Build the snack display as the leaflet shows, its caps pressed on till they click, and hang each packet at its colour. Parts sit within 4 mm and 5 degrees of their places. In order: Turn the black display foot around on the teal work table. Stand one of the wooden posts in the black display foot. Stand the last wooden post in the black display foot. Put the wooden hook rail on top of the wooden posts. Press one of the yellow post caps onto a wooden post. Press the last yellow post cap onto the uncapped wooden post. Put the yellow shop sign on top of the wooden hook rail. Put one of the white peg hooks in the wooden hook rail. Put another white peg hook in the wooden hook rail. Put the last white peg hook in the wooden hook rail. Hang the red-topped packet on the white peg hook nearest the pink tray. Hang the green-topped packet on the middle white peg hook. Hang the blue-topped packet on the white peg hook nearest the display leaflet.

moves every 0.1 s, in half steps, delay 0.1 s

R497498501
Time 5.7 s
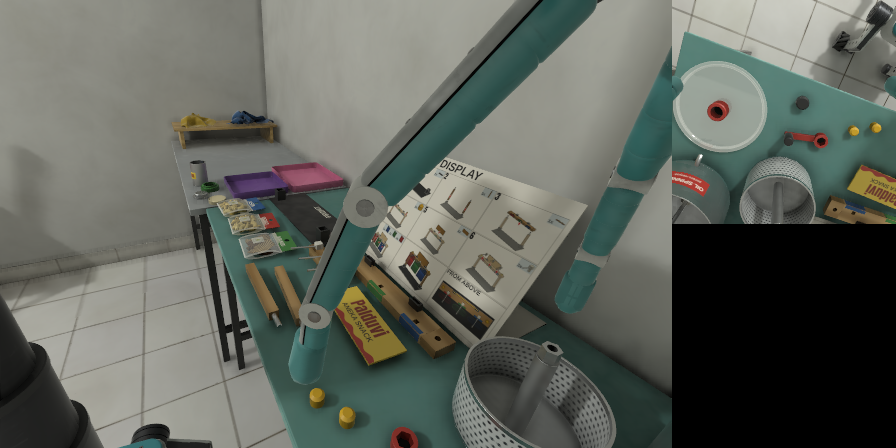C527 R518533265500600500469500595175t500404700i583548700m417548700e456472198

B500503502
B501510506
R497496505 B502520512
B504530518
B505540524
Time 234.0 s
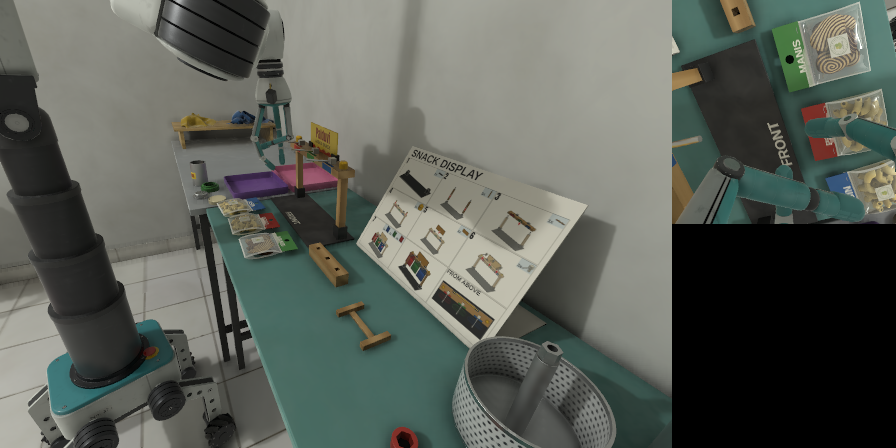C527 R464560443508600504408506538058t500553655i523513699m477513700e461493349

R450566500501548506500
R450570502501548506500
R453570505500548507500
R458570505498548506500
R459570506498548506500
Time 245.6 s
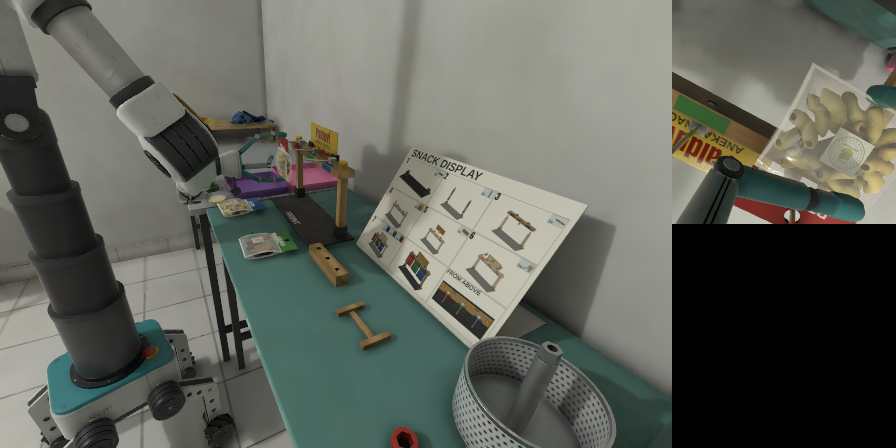C527 R462570487591501542458499591130t500553655i570539699m430539699e430536382

R509502508500508500500
R508502510500512500500
R506502509500510500500
R508504506
R508504506
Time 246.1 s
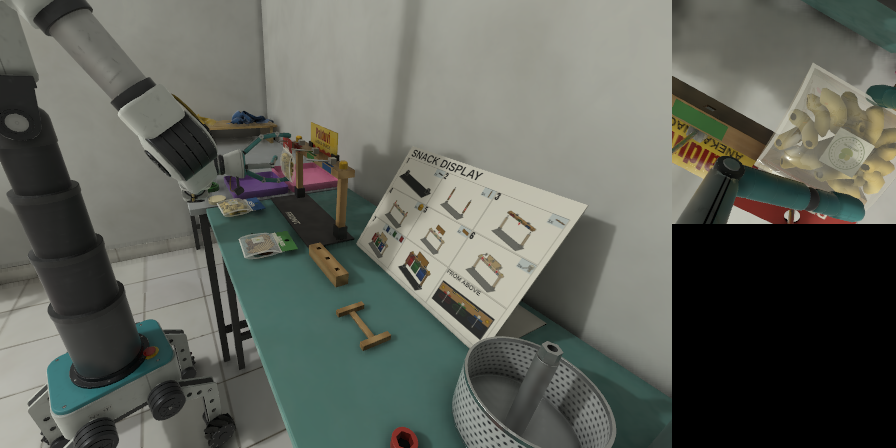C527 R464571489593501536464498593130t500553655i570539699m430539699e428537385

R508504503
R503502502
hold
hold
Ri504503500m496503500
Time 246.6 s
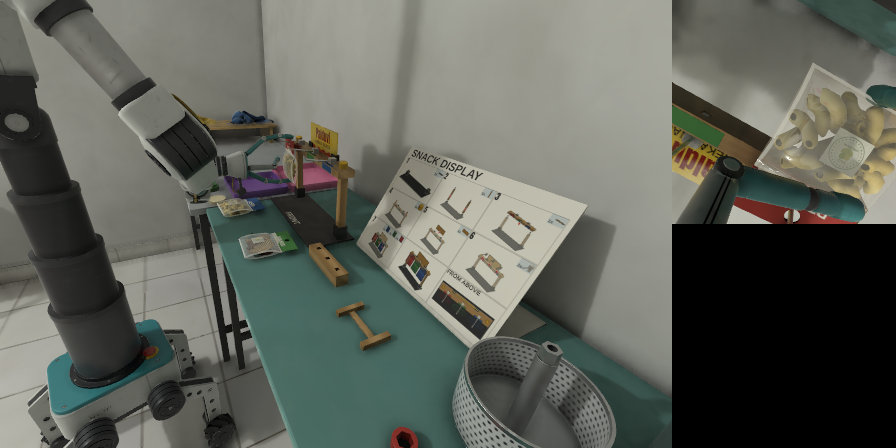C527 R466572489593501536464498593130t500553655i570539699m430539699e427537386

Ri500500502m500500502
Ri497498503m503498503
Ri495496504m501499503
R497498501m497502501
Ri499501502m495504500
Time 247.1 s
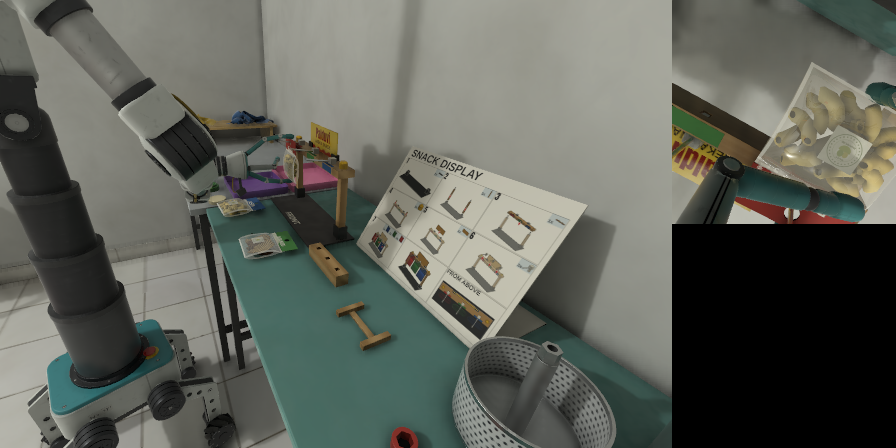C527 R466572489593502536464498593132t500553655i571539702m427540701e427537386

Ri505506499m491507497
Ri512511496m489508496
Ri515512494m491505497
Ri514509494m496502499
Ri506502499m500500501
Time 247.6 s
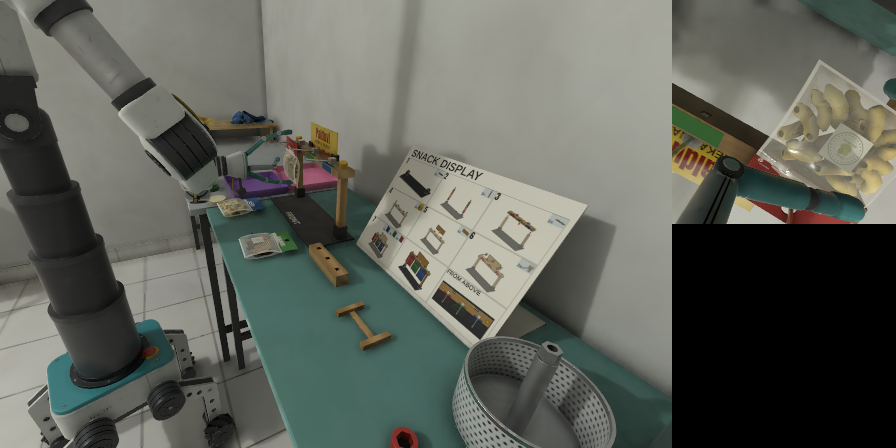C527 R466572489593501536464498593153t500553655i584550698m414549698e427537386

Ri500498501
hold
Ri497498501
R486498495
R465498488
R438496477498502503500e486512488
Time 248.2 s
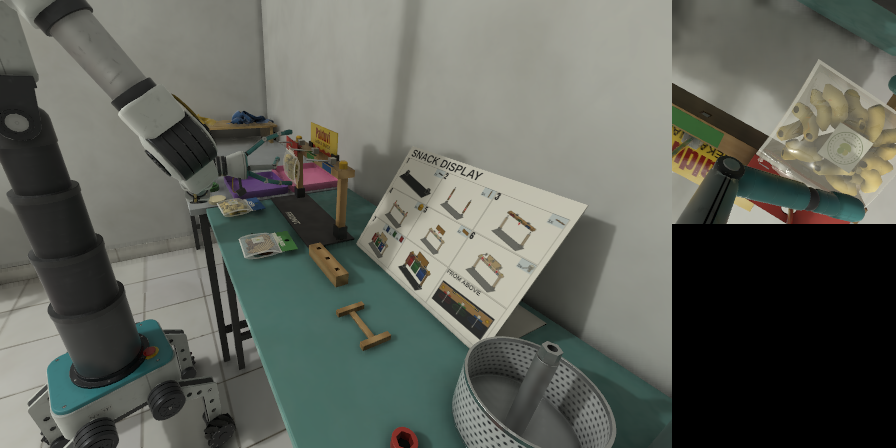C527 R465572489593501536464498593154t500553655i585549698m415549699e427537386

R416494467496502509500e482514480
R410490458491500520500e485514468
R415488450487500530500e490510454
R431484441484500538500e500504442
R449482432482500541500
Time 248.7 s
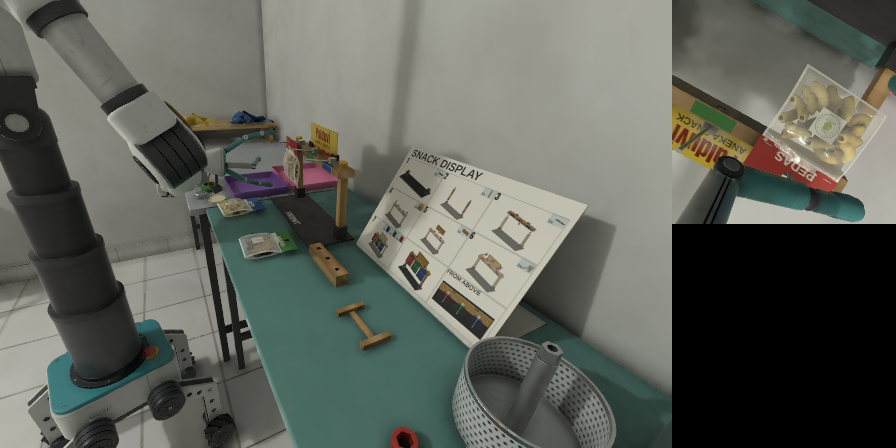C527 R450572482593513535465499593153t500553655i585549699m415549699e424540381

R472480423481500543500
R493478418483500544500
R508480416483500544500
R520484417483500544500
R526492419481500543500e543452415
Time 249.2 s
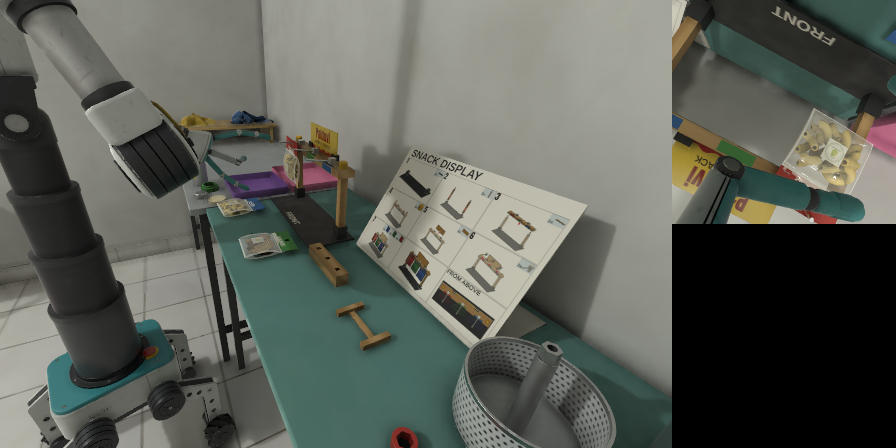C527 R444571465583547532464500593153t500553655i585549699m415549699e428537365

R531500419481500543500e546444418
R531510422481500543500
R530518424481500545500
R529522425481500545500
R530526426481498545500
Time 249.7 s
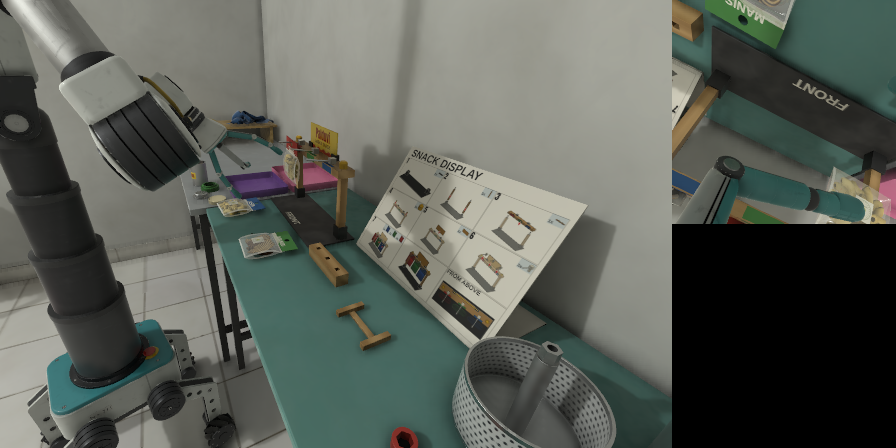C527 R450574447562575524463501593153t500553655i585549699m415549699e437526347

R529532428483498544500
R531536429483498544500
R530538431481498545500
R530540434481498545500
R529540435484500545500
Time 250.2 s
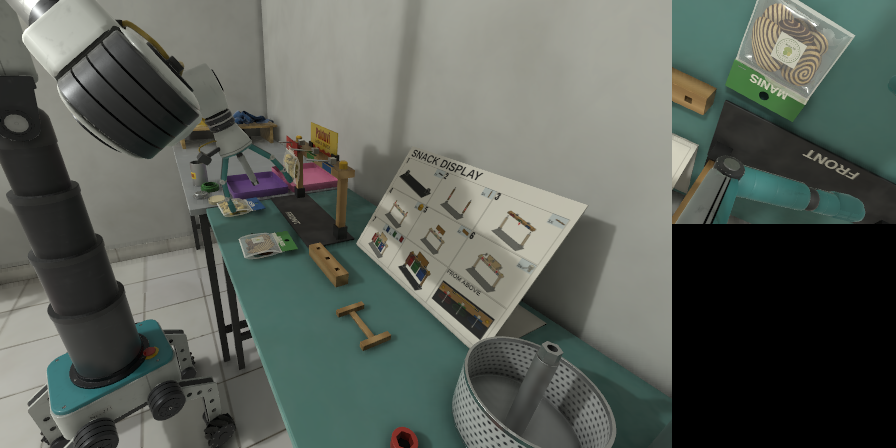C527 R455583431534593513462501592153t500553655i585549699m415549699e444510333

R527540439485500543500
R524538444487500537500
R521534451489500531500
R513526463493500522500
hold
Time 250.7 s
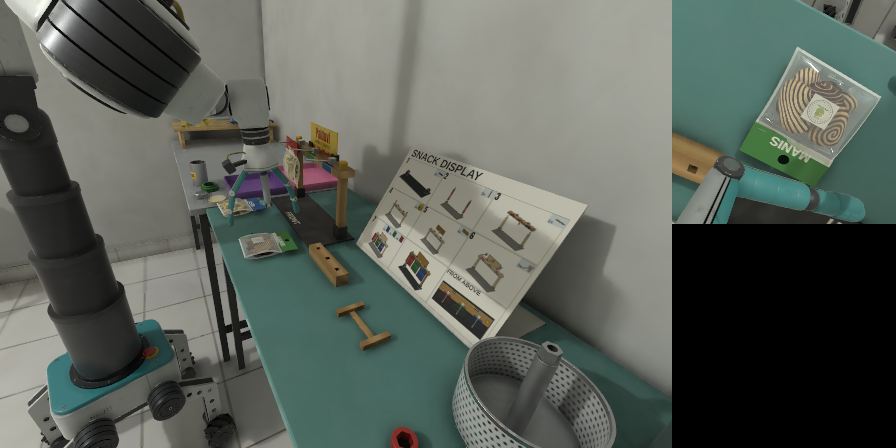C527 R459592417505600502461500592153t500553655i585549699m415549699e448500327

R500504493
hold
hold
hold
R497518501
R498540499498498499500
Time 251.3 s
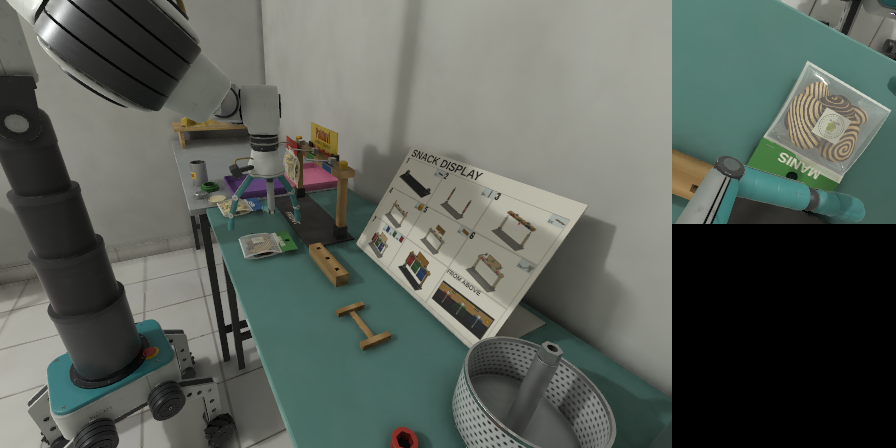C527 R460594415500600501461499592153t500553655i585549699m415549699e448498327

R498560499
R498564499
R498558499
R497544501
R497526501
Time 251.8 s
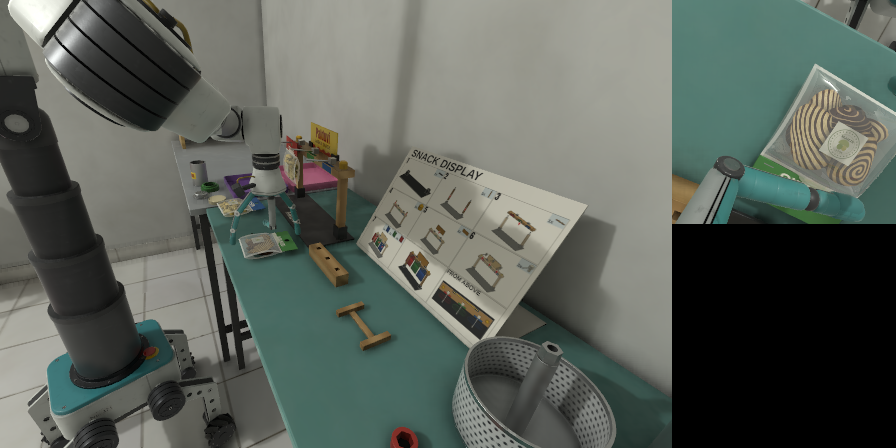C527 R460604415500600500460500592153t500553655i585549699m415549699e446504329

hold
hold
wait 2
Ri496498500m502499499
hold
Ri496498500m503499500
